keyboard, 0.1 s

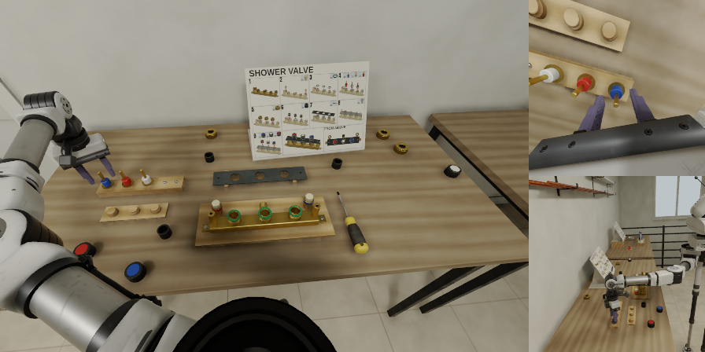R -483 494 463, 0 100 0, -83 0 -56, 45. Base. Head -6 47. Camera 562, 0 73 68, 100 0 0

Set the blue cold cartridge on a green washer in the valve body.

-
